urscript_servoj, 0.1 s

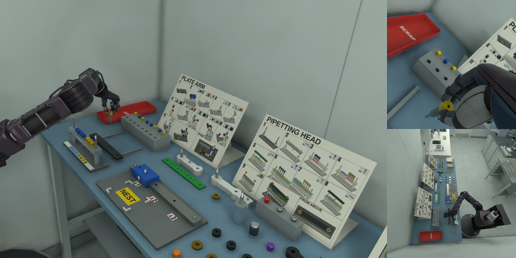R joints 129 32 -118 100 87 -62 68, 553 -84 150, 1 0 -100, 100 2 1, 10, tips 13 27 104, 20 50 106, 6 50 106, -8 34 50, -18 34 45. Torso joints 531. Base. Camera -198 -1293 800, 65 61 -45, 71 -70 7
servoj([2.2576, 0.5506, -2.0669, 1.7393, 1.5194, -1.0843, 1.1807])
rq_move(223)
set_thumb([0.013, 0.027, 0.104])
set_index([0.020, 0.050, 0.106])
set_middle([0.006, 0.050, 0.106])
set_ring([-0.008, 0.034, 0.050])
set_little([-0.018, 0.034, 0.045])
set_torso([0.531])
set_base([0.000, 0.000, 0.0000])

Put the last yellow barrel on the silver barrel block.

servoj([2.3655, 0.6623, -2.0746, 1.9822, 1.5105, -1.1514, 1.3012])
rq_move(255)
set_thumb([0.014, 0.034, 0.103])
set_index([0.019, 0.046, 0.105])
set_middle([0.005, 0.047, 0.104])
set_ring([-0.008, 0.035, 0.049])
set_base([0.000, 0.000, 0.0002])
